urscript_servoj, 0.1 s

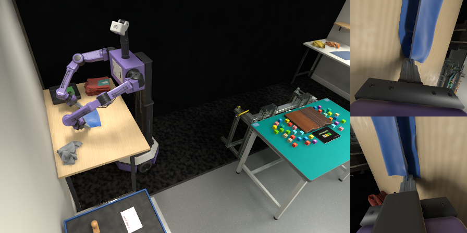R joints 85 23 51 64 -12 -94 -29, 446 -155 828, -61 21 -76, 76 -9 -64, 2. L joints 81 10 49 43 110 108 -107, 480 130 828, -64 -16 -75, -76 9 64, 2. Torso joints 811. Base. Camera 761 1651 2219, -47 -60 -65, -83 56 8
servoj([1.4875, 0.4012, 0.8895, 1.1219, -0.2148, -1.6466, -0.5105]) # right
rq_move(250) # right
servoj([1.4114, 0.1694, 0.8509, 0.7517, 1.9204, 1.8775, -1.8721]) # left
rq_move(250) # left
set_torso([0.811])
set_base([0.000, 0.000, 0.0000])

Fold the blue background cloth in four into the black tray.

servoj([1.4858, 0.3997, 0.8899, 1.1152, -0.2110, -1.6526, -0.5107]) # right
rq_move(254) # right
servoj([1.4084, 0.1639, 0.8492, 0.7387, 1.9195, 1.8860, -1.8800]) # left
rq_move(255) # left
